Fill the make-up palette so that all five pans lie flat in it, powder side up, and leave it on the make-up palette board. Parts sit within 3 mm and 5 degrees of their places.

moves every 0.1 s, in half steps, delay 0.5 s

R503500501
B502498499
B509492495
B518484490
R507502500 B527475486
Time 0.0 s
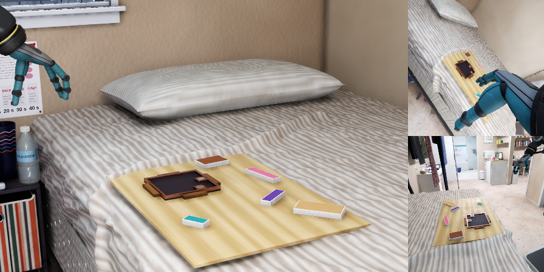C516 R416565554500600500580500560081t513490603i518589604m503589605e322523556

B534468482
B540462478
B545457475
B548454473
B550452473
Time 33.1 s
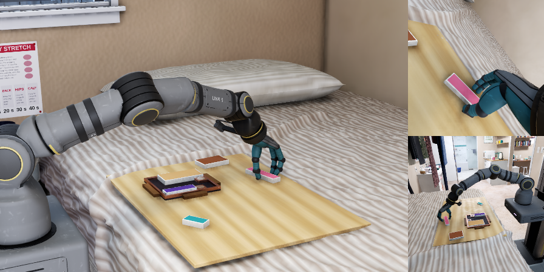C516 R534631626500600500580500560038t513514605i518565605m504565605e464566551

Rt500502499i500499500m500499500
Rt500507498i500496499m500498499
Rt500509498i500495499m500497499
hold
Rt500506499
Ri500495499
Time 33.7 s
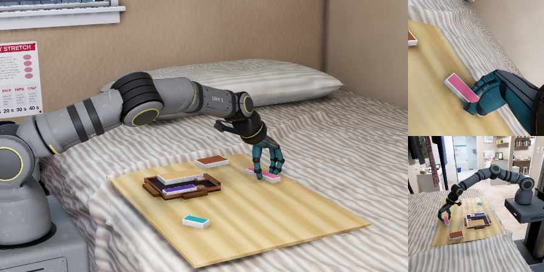C516 R534631625500600500580500560026t513520605i518558605m504558605e464566551

R501496497t501506499
R501488497
R501476497
R500460500
R499456503
R498466504
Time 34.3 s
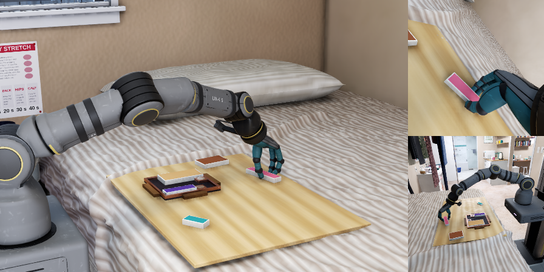C516 R534631625500600500580500560022t513523604i518557605m504558605e464566551

R498480501
hold
hold
hold
R493498497
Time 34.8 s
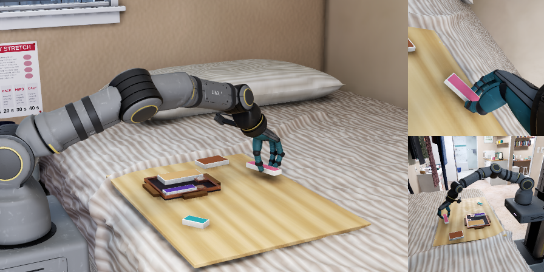C516 R534625626500600500580500560022t513523604i518557605m504557605e463563551

R484498494
R458498487500504500500
R432498480500506500500
R402500473500510500500e452416467
R382500472501512502500
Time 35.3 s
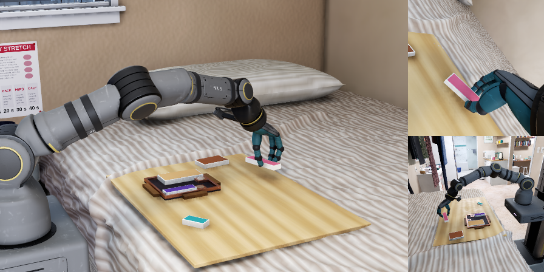C516 R534623626500600500580500560022t513523604i518557605m504557605e463563551

R370500467501514502500
R364498466501514502500
R363498465501514502500
R365500463499514503500e399430498
R365502463499514503500e396442498
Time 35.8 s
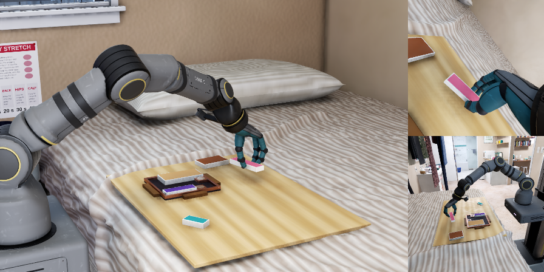C516 R517623622501600500583499556022t513523604i518557605m504557605e455548545

R372504464499514503500e399454498
R390508469501512502500
R414510477499510503500
R446512487
R472512494
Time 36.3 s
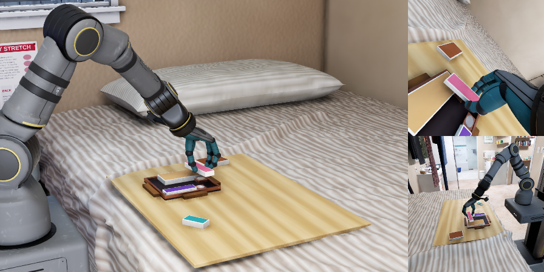C516 R487623614500600501589499546022t513523604i518557605m504557605e433530545

R491510497
hold
R502502499
hold
hold
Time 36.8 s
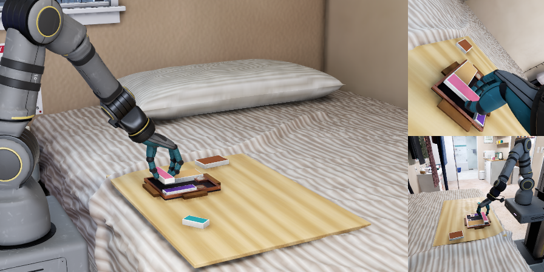C516 R470625609499600502591500540022t513523604i518557605m504557605e419525545

hold
hold
R502500499503502501500
R501502497504502502500
R499506498
R499508498
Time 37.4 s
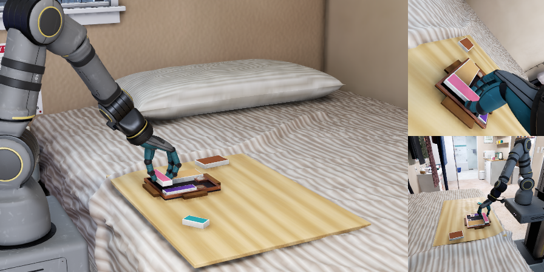C516 R469626609499600501591500541022t513523604i518557605m504557605e419526545

R500510500
R500510500
R500510500
R500510500
R500508500
R498504501t500506499i499497499m500499500
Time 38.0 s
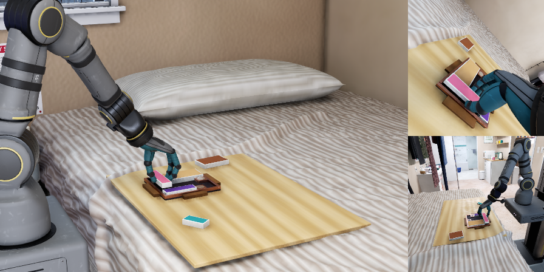C516 R469627609498600503592501540022t513523604i518557605m504557605e420526545

Rt500502500i500499500
Rt500499500i500501500m500501500
Rt500498500m500501500
Rt500497500i500502500m500502500
Ri500502500m500502500
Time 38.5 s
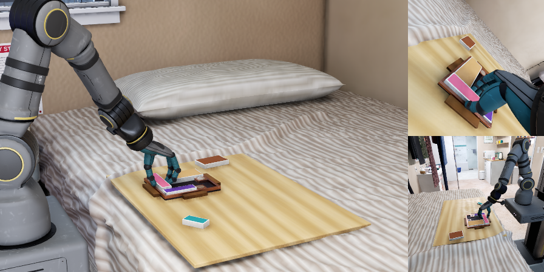C516 R469629609498600503592501540022t513523604i518557605m504557605e422526546

Rt501497500i500502500
hold
hold
hold
hold
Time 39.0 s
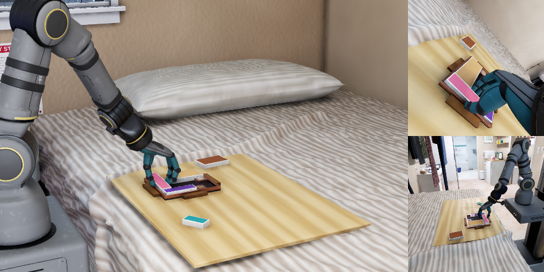C516 R469629610498600503592501540026t513520604i518559605m504560605e422526546

R501492497
R502484499t500498500i500502500m500502500
R505470504t500492500i500508500m500508500
R511464514500498500500t499486500i500514500m500513500
R529470541500496500500t499482500i500518500m500517500
R549480568500494500500t500482500i500519500m500518500
R566490598499494498500t500482498i500517498m500518499
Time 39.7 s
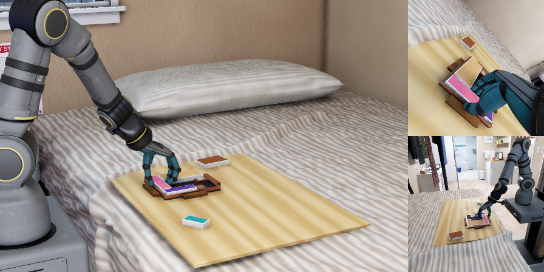C516 R468628609498600503592501540030t513518604i518561605m504561605e421526546

R575492613499492498500
R579496623498492497500e608576557
R581500626499492498500
R579510623499492498500m500501500
R575516613501492497500
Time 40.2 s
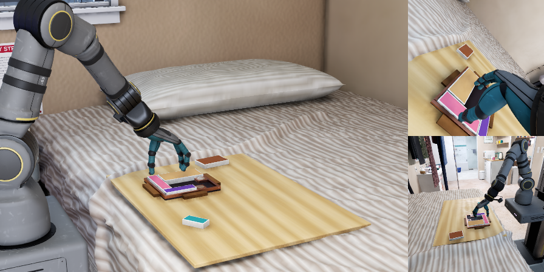C516 R476623620498600502591501542077t513495604i518586605m504584605e429529547

R562520593500492496500
R548516571
R531510544501496497500
R518506524
R509502511
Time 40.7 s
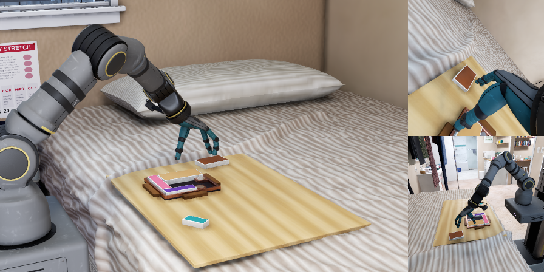C516 R493623647498600500588502548081t513489603i518587605m504591604e449548562

hold
hold
hold
hold
hold
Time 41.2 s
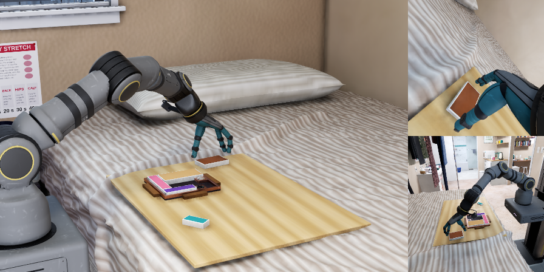C516 R500626657499600499586501550081t513488603i518587605m504591604e451559571

R500504496
R501512494
R503520493
R503524493
R501520494
R500514496
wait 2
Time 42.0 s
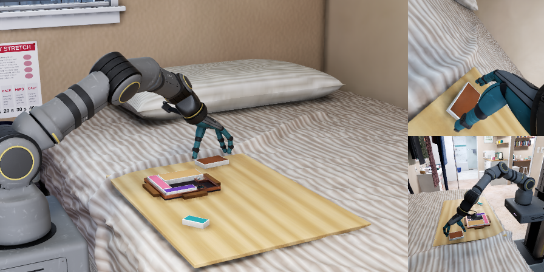C516 R500627657500600500586500551081t513488603i518587605m504591604e451559571

hold
Rt500508502i500495501m500496501
Ri500495501
Ri500497500
Rt500502501i500505499m500495500
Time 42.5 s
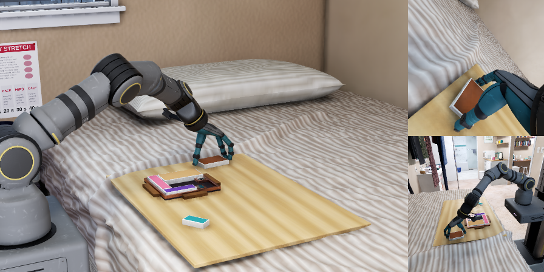C516 R500631656500600500586500550081t512488603i518587605m504591604e452560571

Rm500495500
Rm500495500
R502496499t500501500m500495500
R502490499m500495500
R502476499m499500500
R502460499t500506501i500499500m500499500
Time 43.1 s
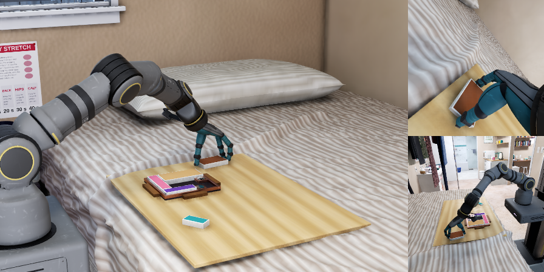C516 R500631656500600500586500550079t512493604i518583606m504586605e452560571

R502454499t500511502i500496501m500499500
R503464501i500496501m500497500
R503478501t500507501i500498500m500497500
Rt500500499i500503499m500496500
Ri500504498m500495500
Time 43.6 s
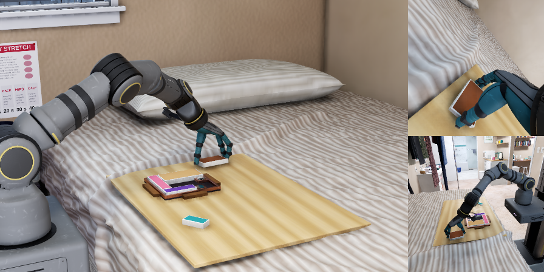C516 R500630656500600500586500550078t513492604i518586605m503581605e452560571

R499498498t500498499i500505498m500495500
Rt500501499i500504498m500495500
Rt500503500i500504498m500495500
Rt500504500m500495500
Rt500505500i501508498m500495500
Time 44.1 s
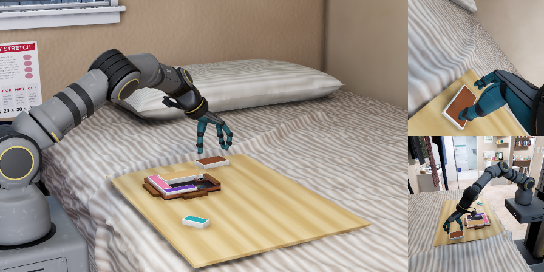C516 R501623657500600500586500550062t513503605i517578607m503577605e451558570

Rm500495500
Rt500504500m500495500
Rt500504500i500503499m500495500
Rt500504500m500495500
Rt500504500m500495500
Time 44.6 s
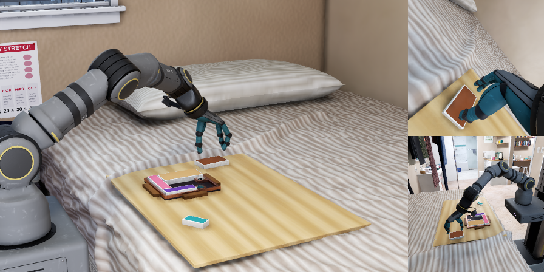C516 R500623657500600500586500550058t513504605i517579607m503570605e451558570

Rt500504500m500495500
Rm500495500
Rt500503500m500495500
Rt500503500m500495500
Rt500503500m500495500
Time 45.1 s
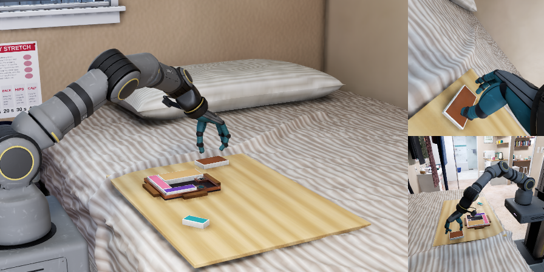C516 R500623657500600500586500550052t513510605i518586605m503562605e451558570

Rt500503500m500495500
Rt499503500m500495500
Rt499503500m500495500
Rt500504500m500495500
Rt500504500m500495500
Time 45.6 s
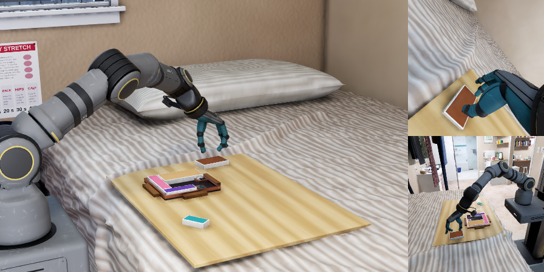C516 R500623657500600500586500550044t513514605i518586605m503556605e451558570

Rt500504500m500494500
Rt500504500m500495500
Rt500504500
Rt500504500
Rt500504500
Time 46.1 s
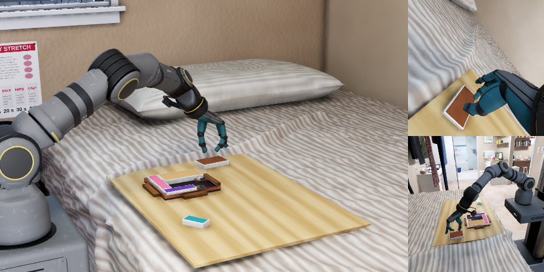C516 R500623657500600500586500550036t513518605i518586605m503548606e451558570

Rt500504500
Rt500504500
Rt500504500
Rt500504500
Rt500504500
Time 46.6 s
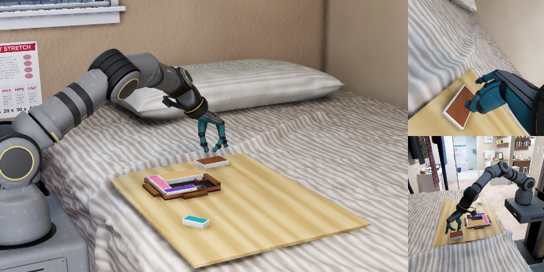C516 R500623657500600500586500550027t513524605i518586605m503542606e451558570

Rt500505500
Rt500505500
Rt500505500
Rt500503498i500498500m500499499
Rt499500500i500501500m500500499
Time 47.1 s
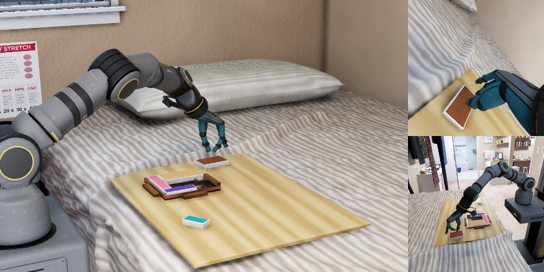C516 R500623657500600500586500550021t513530605i518586605m503542606e451558570

Rt499501500i500497500
Ri500499499
Rt500502500
Ri500501499
Ri500503498m500499500
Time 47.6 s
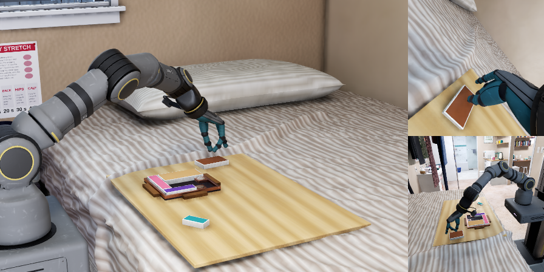C516 R500623657500600500586500550014t513536604i518584606m503542605e451558570

Ri500505498m500501500
Rt500505498m500499500
Rt501509497i500502500m500498499
Rm500497499
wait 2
Rt498494502i500503499m500500501
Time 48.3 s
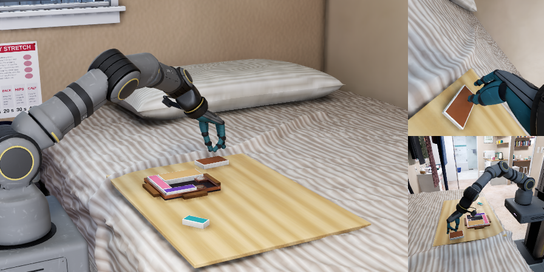C516 R500623657500600500586500550012t513537605i517580607m503543605e451558570

Ri500501499
Ri500500499
Rt499496501i500498499
Ri500497500m500501500
Ri500496500
Ri500496500
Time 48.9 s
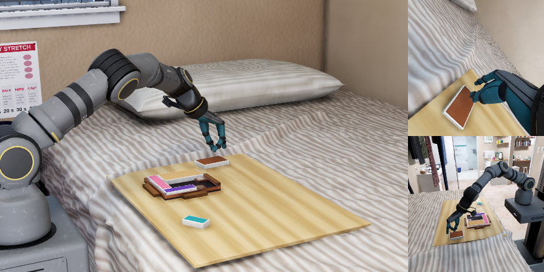C516 R500623657500600500586500550007t514542603i517582606m503541605e451558570

hold
Ri500496500
Ri500496500
Ri500496500
Ri500496500
Ri500496500
Ri500496500
